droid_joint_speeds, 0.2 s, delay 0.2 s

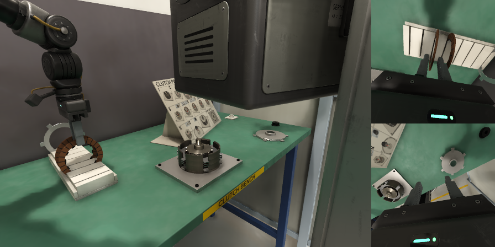R joints 117 41 -117 125 -72 12 -9, 442 -282 242, 0 0 -100, 0 -100 0, 58. L joints 101 51 -120 115 -68 -2 79, 452 357 127, 0 0 -100, 95 30 0, 22. Torso joints 831. Base. Camera -177 302 328, 87 -40 -29, -43 -90 -4

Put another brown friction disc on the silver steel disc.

[0.00, 0.00, 0.00, 0.00, 0.00, 0.00, 0.00, 0.48, 0.00, 0.00, 0.00, 0.00, 0.00, 0.00, 0.00, 1.00, 0.000, 0.000, 0.000, 0.00]
